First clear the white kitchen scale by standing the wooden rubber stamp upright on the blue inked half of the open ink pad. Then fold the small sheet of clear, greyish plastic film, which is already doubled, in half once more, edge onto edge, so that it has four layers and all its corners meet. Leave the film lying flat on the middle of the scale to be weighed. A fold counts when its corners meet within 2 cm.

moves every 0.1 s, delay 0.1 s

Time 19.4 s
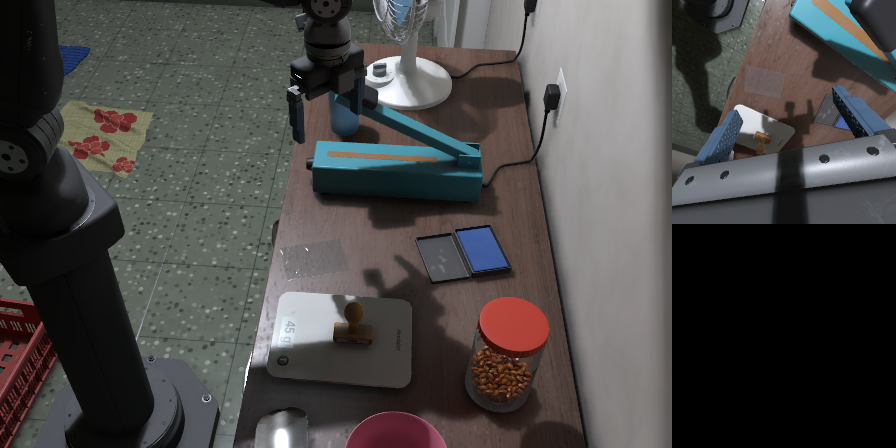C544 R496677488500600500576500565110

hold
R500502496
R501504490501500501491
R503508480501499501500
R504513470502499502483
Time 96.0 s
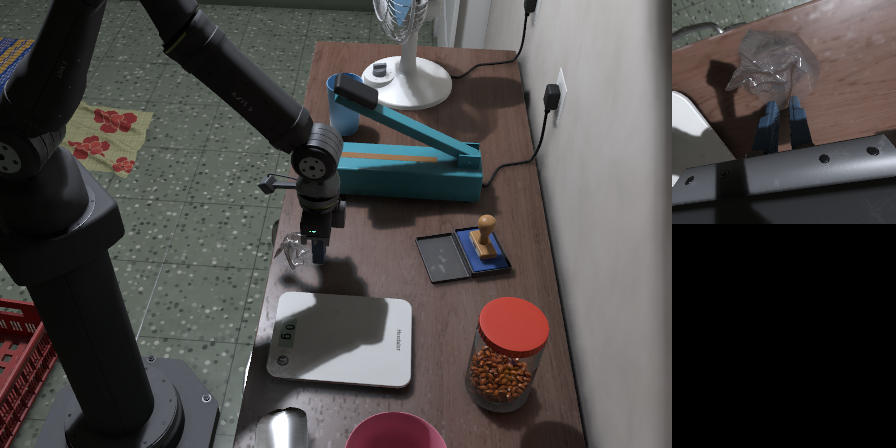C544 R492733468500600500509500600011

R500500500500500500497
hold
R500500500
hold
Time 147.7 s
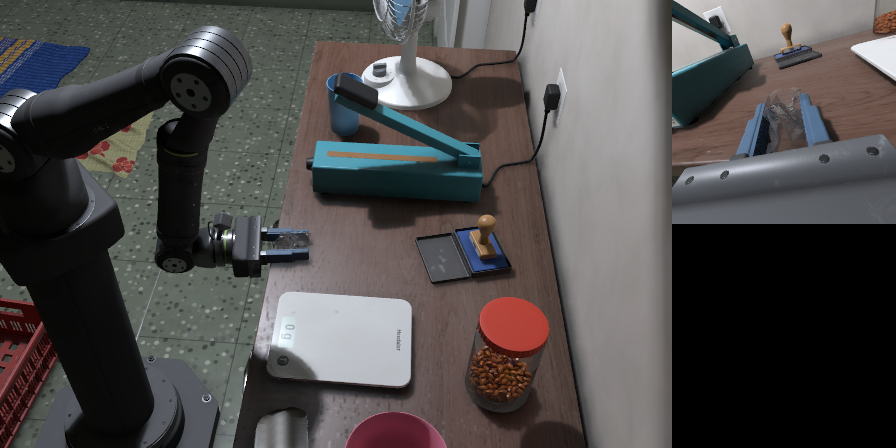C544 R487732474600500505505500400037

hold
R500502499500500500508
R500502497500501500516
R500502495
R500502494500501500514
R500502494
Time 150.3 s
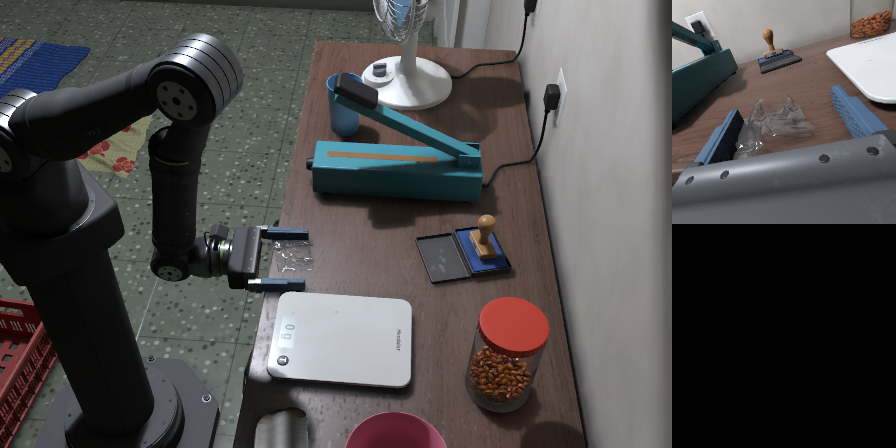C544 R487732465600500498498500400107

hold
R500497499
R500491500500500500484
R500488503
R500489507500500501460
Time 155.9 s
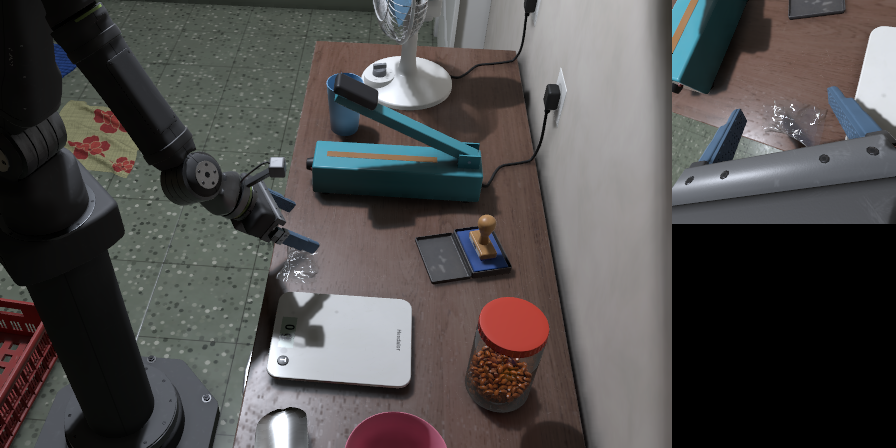C544 R486715467565570528542497409100

R498502502493488512500
R498503502492488512500
R499504503492487512500
R499504503493487513500
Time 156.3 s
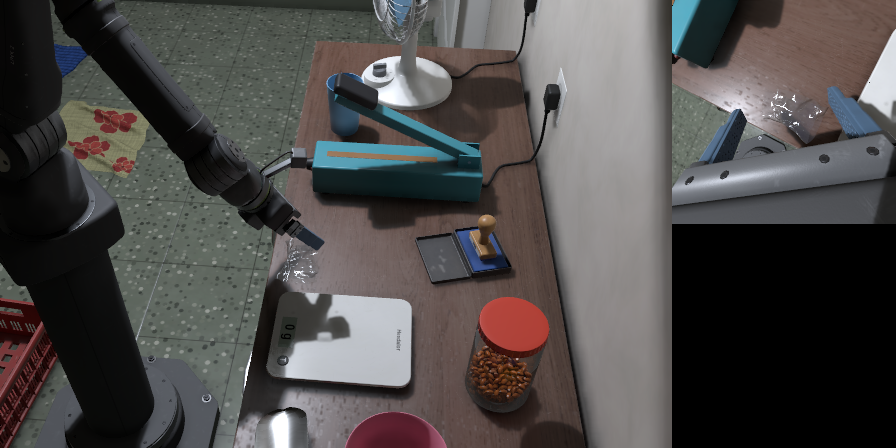C544 R485715468547583530558497418100

R498504502493488512500
R498504501492487511500
R498504501491486508500
R499505502491485506500
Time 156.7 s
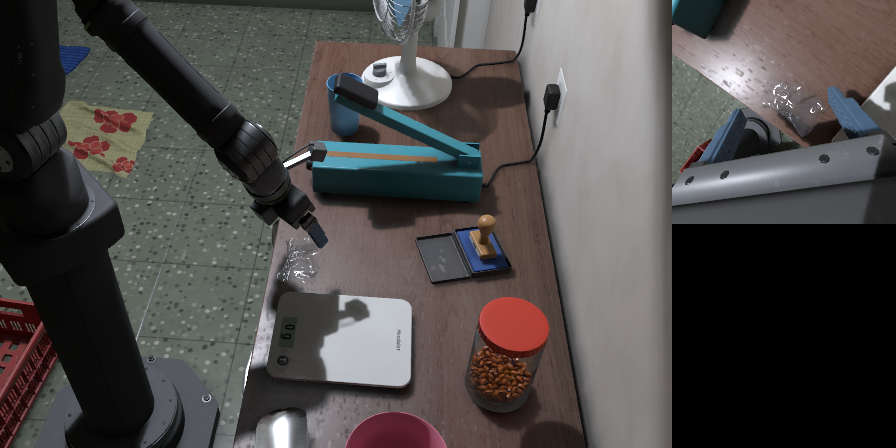C544 R485717469527592527572499431100

R500505503492484505500
R500505502492484504500
R500504502492484504500
R500505502492484504500
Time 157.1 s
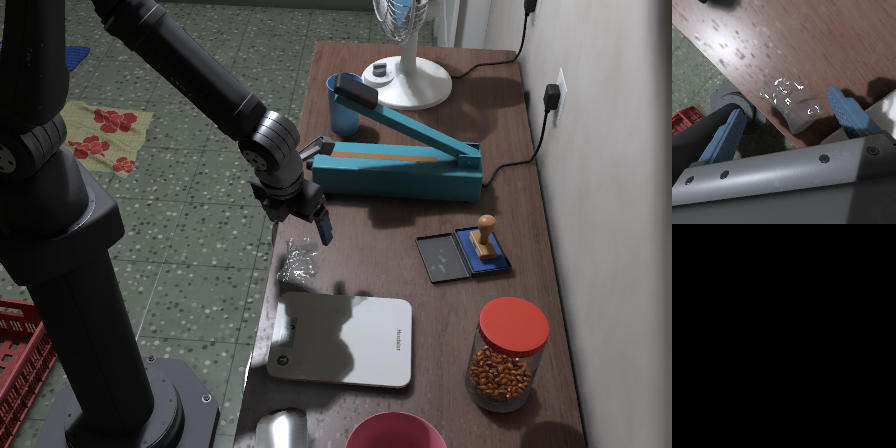C544 R485719470515597520586497448100

R501505502492484504500
R500505502492484504500
R500505502491484504500
R501505501492485503500
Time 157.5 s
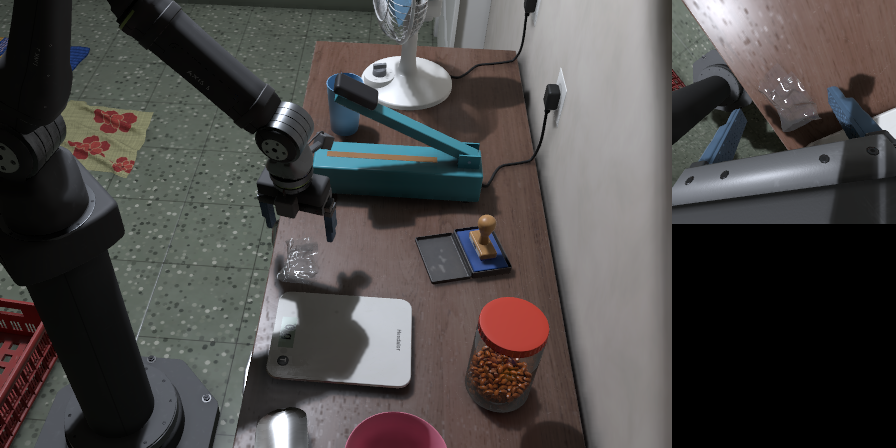C544 R485721471506599510595498470100

R501504502493487503500
R500503501495491503500
R500502501497494502500
hold
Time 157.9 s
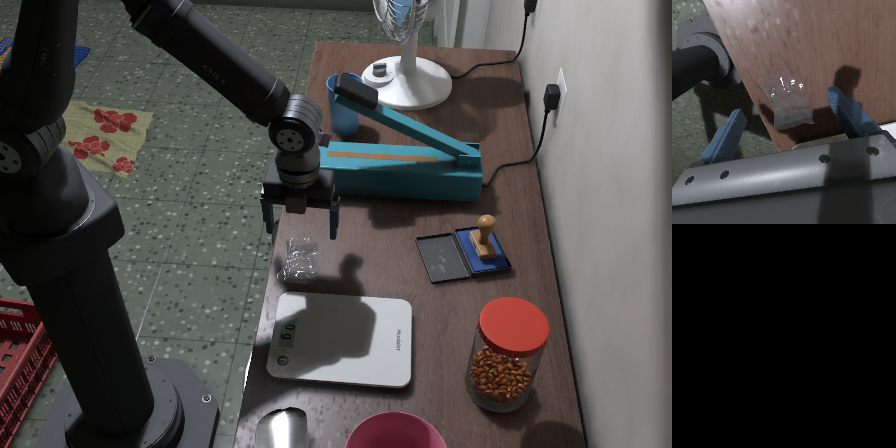C544 R485722471500600501599500488100

hold
hold
R500501499500496500500
R501501499500491500494
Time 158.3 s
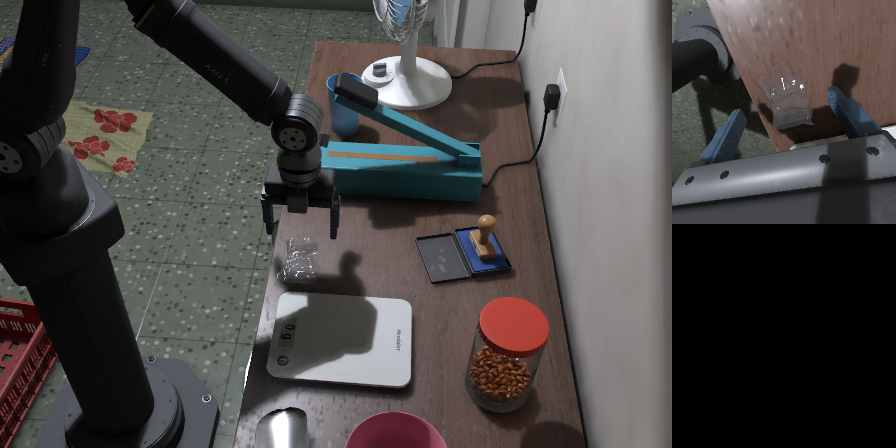C544 R485723471500600500600500491100

R502502498500484500500
R502502497500478500490
R502503496500473500500
R502504496500470500483
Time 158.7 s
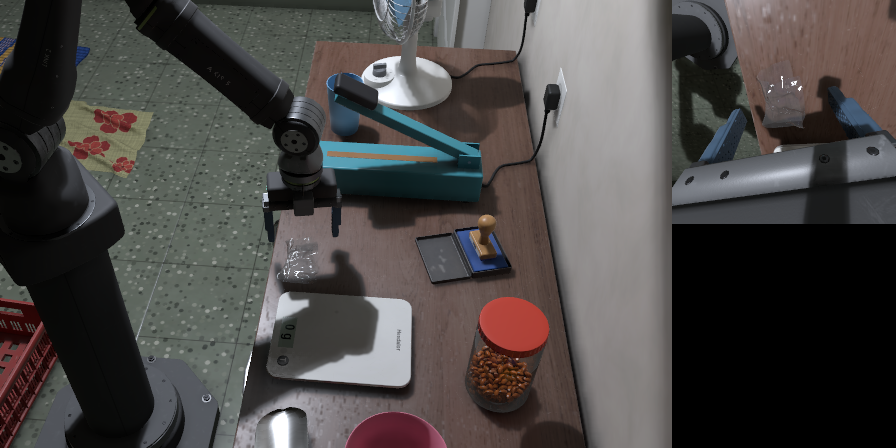C544 R485723470500600500599500517091

R503504496500468500500
R503504496500467500494
R503504496500468500500
R502504495500468500495
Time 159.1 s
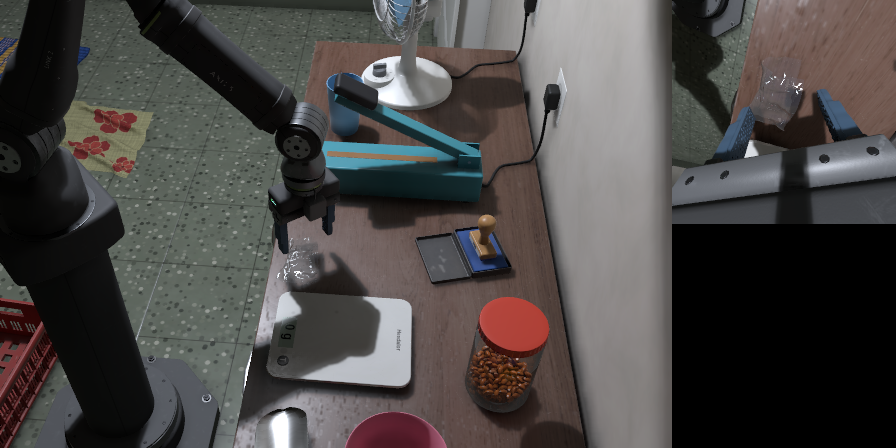C544 R487725469500600500581500558077

R502503495500468500500
R502504495500467500494
R503504496500468500500
R503504496500468500496
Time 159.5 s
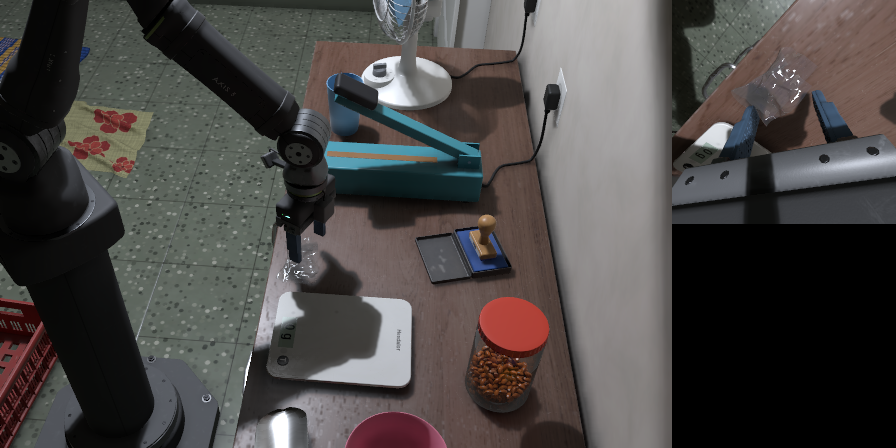C544 R488727467500600500546500589066

R503503496500471500500
R502503496500474500500
R501502498500481500500
R501501499500488500500
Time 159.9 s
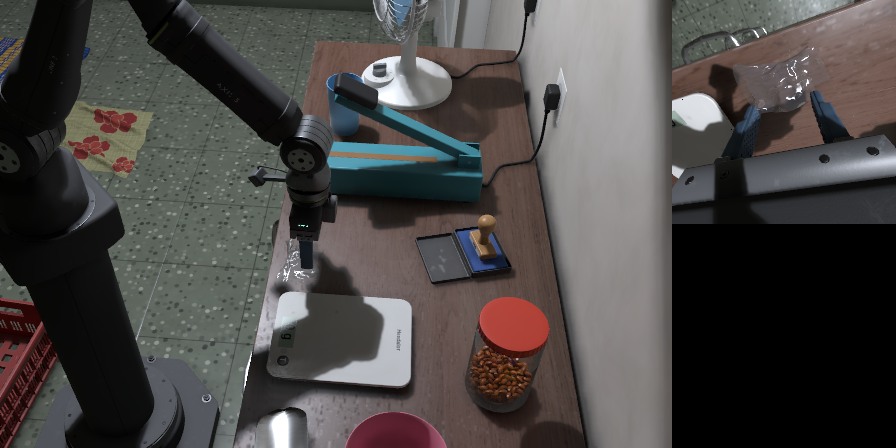C544 R489728465500600500508500600062

R501500499500494500500
hold
hold
R500502500
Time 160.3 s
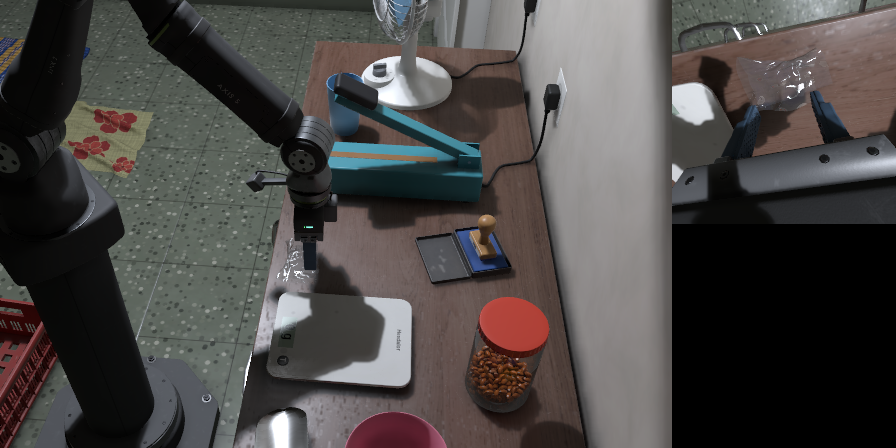C544 R489728465500600500500500600062

R500506500
R500511500
R499513501
R499512500
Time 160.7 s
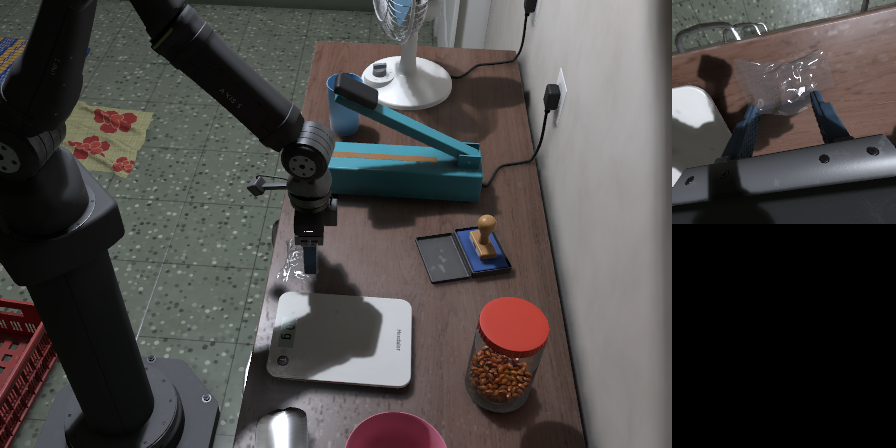C544 R489731465500600500500500600062

R500510500500500500497
R501508500500500500496
R501505500500500500508
R500503500500500500510
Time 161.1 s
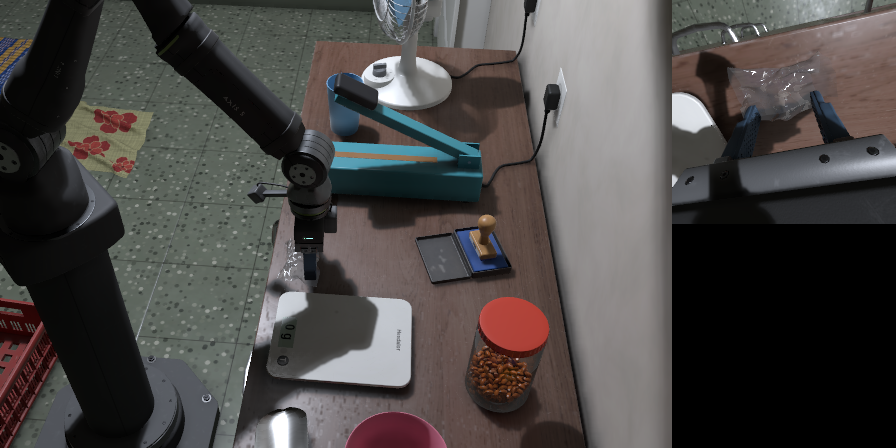C544 R489734465500600500500500600062

R499503501500499500503
R499503501500498500508
R499503501500497500500
R499503501500497500510
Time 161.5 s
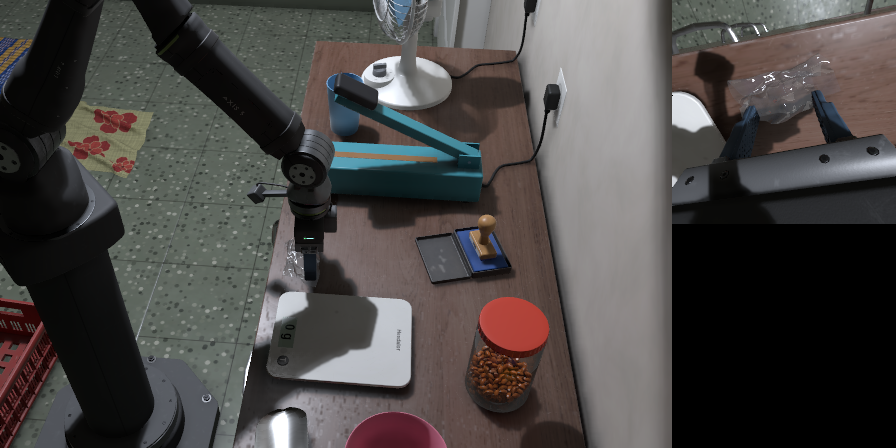C544 R489734465500600500499500600065

R499503502500497500500
R499503502500497500505
R498503502
R498503502500498500506
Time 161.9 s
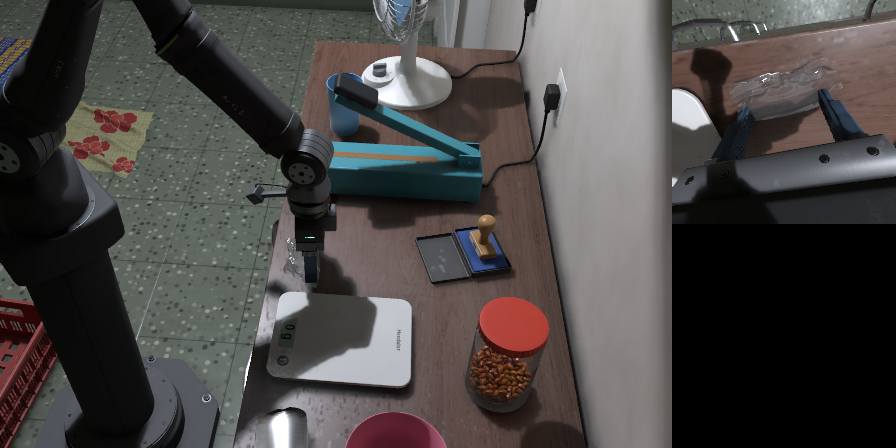C544 R488734466500600500495500600079

R498503502500498500500
R499503502500498500505
R498503502500498500500
R498503501500498500500
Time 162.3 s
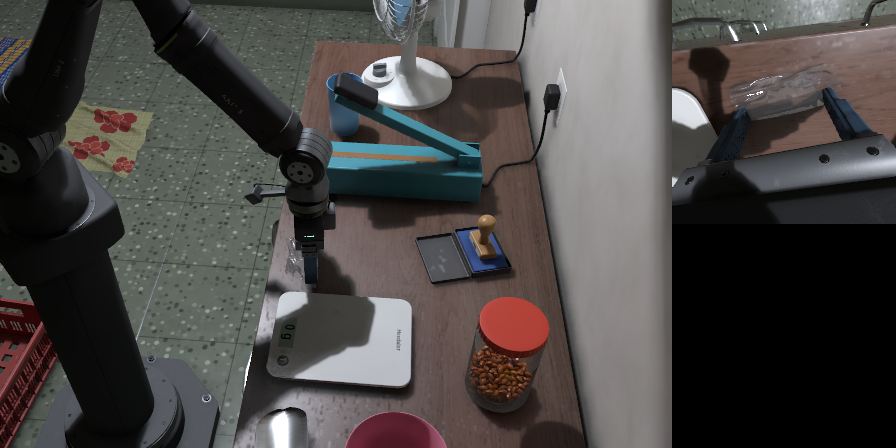C544 R488734466500600500492500600089

hold
R499502501
R499498501
R499492500
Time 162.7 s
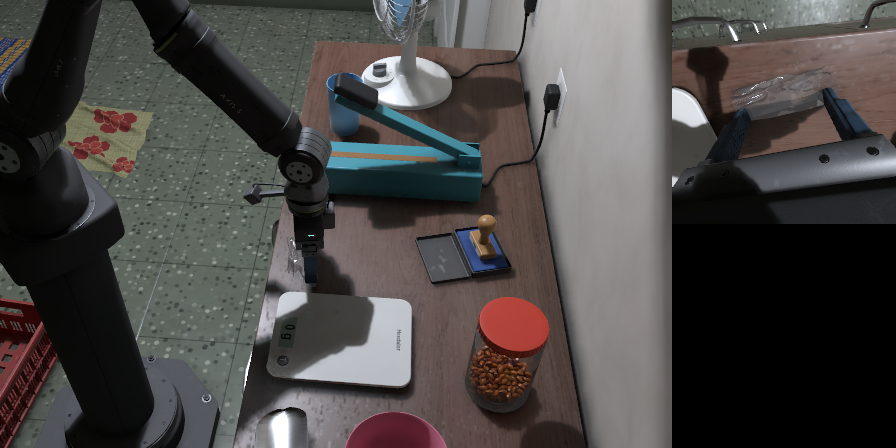C544 R488734467500600500491500600089

R500484500
R500479500
R500478500
R500481499
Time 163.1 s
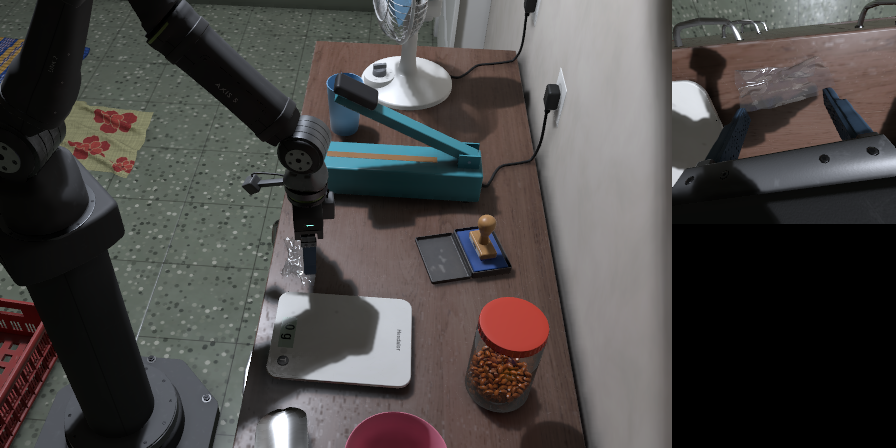C544 R488728467500600500491500600089

R500489500
R500496500
hold
hold
R500501501499504500500
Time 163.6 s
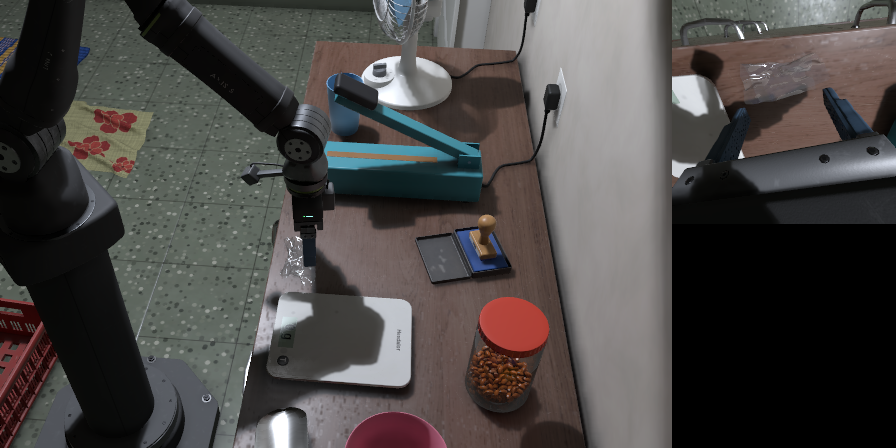C544 R488724467500600500491500600089

R499501503499509499500
R498502506498516498500
R498503508498523497500
R498504510497529496500
